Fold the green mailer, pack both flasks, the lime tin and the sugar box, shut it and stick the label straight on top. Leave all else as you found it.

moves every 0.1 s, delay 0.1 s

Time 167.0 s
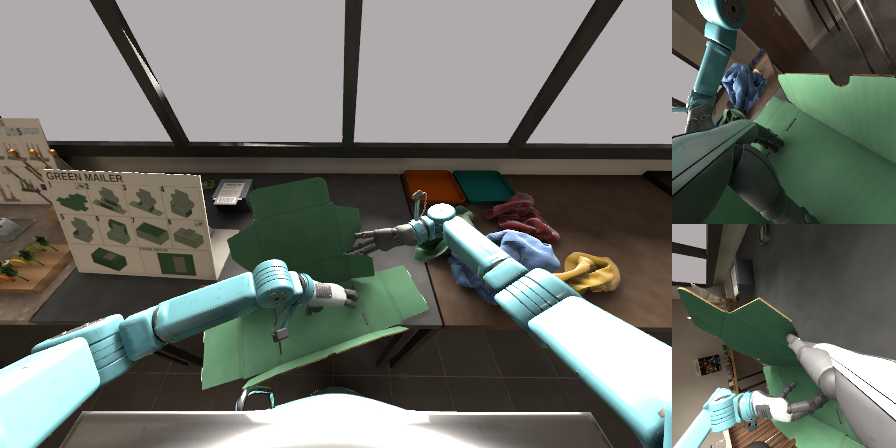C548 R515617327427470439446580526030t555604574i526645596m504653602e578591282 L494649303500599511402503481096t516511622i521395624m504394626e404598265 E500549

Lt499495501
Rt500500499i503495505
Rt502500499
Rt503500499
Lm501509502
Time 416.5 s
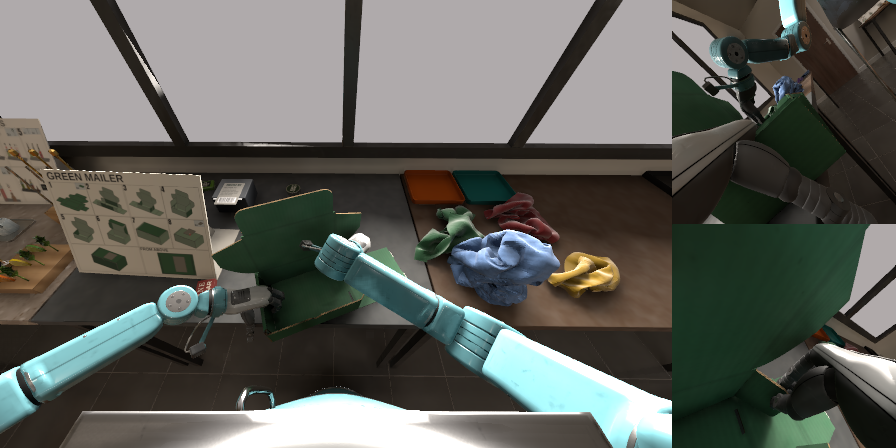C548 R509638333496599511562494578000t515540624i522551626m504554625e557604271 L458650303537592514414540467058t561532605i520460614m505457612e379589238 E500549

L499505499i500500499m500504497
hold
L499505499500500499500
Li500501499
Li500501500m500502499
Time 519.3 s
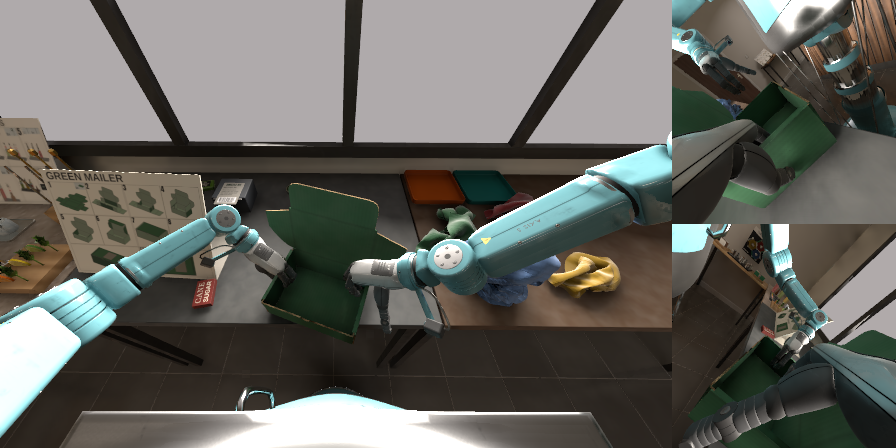C548 R510620301481598508409480536060t565472605i520547621m505547619e596530293 L458645320508600498406509533003t516454622i521436625m504435625e397586273 E500549

R524497496498512498500i500499502m500499502e523503484 L498500504500496500500
R523498496498512498500t491509501i500496500e525505482 L497500505500496501500
R523497496499512498500t498508501e523506481 L498500505500496501500
R523497496499512497500t499507500e522505481 L498500505500495500500
R523498497498512497500t500506500e521506480 L499501504500495500500
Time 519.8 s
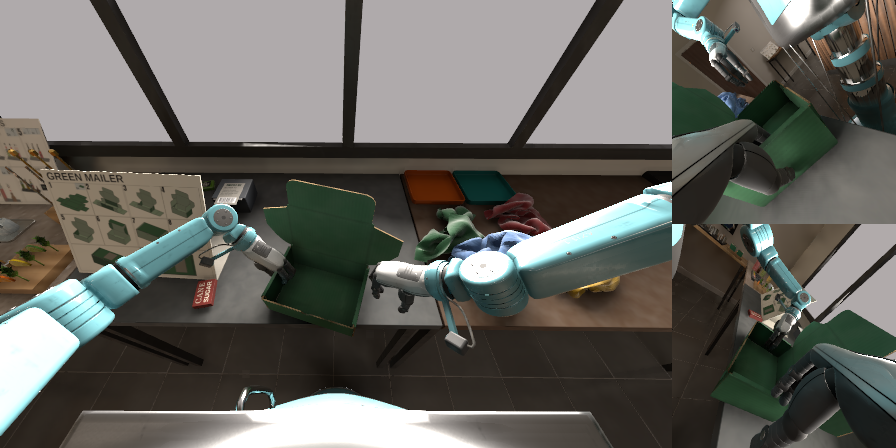C548 R522618299486599509419483556040t515496624i521551625m504550626e608532284 L456645323508600498404508527003t515454622i521436625m504435625e397586273 E500549

R522498502498512498500t500505500e518507480 L498500505500496500500
R521500505498513498500t500506500e517509481 L499500505500496500500e499498501
R521502506498513498500t500507500 L499500504500496500500
R522501506498513498500t500509500e514509481 L498500505500496500500
R522502506498514499500t500510500e514511480 L498501504500496500500
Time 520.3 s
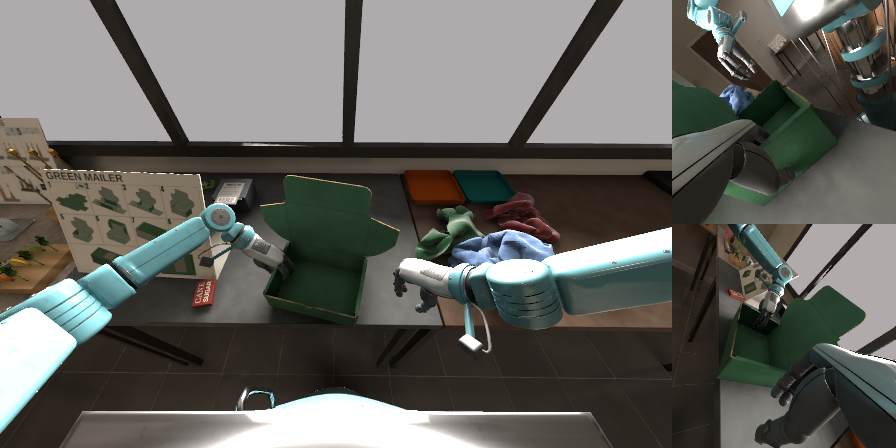C548 R534617300492599508433489573030t515505624i521550625m504550625e618536274 L456645325508600499402509519003t515454622i521436625m504435625e396585273 E500549

R521501506498514499500t500512500e512511481 L499499504500496500500
R521500506498514498500t500512500e510509483 L499500504500496500500
R521501505498513498500t500511500e508509484 L499501504500496500500
R521501505498513498500t500509500e508509484 L499501504500496500500
R520501507498514498500t500508500 L499500505500496500500
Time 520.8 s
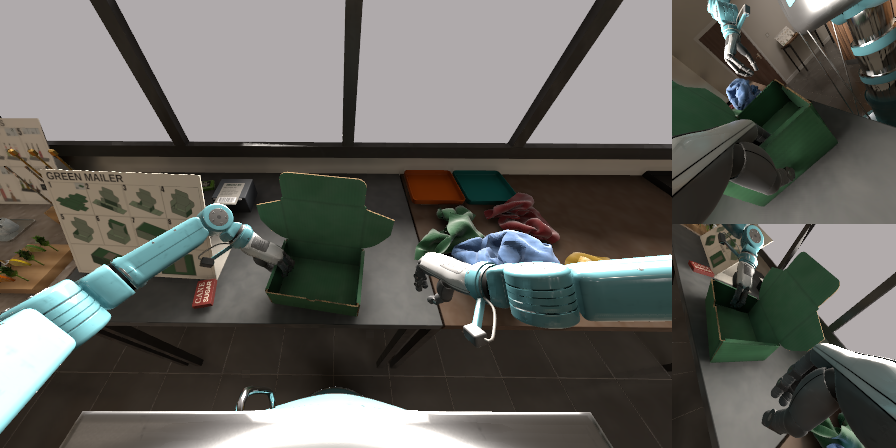C548 R547618303497600505455494589013t515522624i521550625m504550625e625542262 L455645327509600499401509511003t515454622i521436625m504435625e396586273 E500549

R518504511498513499500t500508500e503508493 L499500505500495500500
R514507515498513499500t500508500 L500500504500495500500
R513510518498513499500t500507500 L500500504500496500500
R511512519499512500500t500507500 L499500505500496500500
R511512519499512500500t499506500 L499500505500496500500
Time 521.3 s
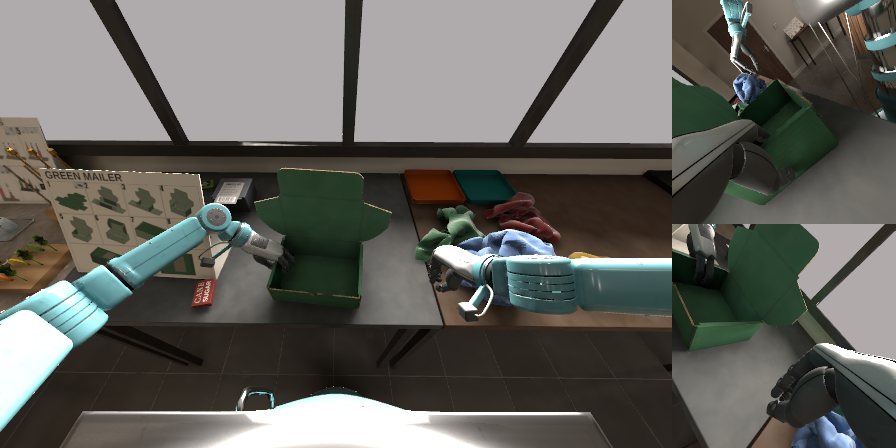C548 R556621310500600502478498598002t516533625i521550625m504550625e625544263 L455645329509600499400509504004t515454622i521436625m504435625e395585272 E500549

R510511519499512500500t499506500 L500500504500496501500
R510510519499512499500t500506500 L500500504500496500500
R510510517499512499500 L500500503501496500500
R507506511500508500500t501509497i500494498m500498498
Rt502519492i499487495m500494497 L500500500500499500500t503476487i500516494
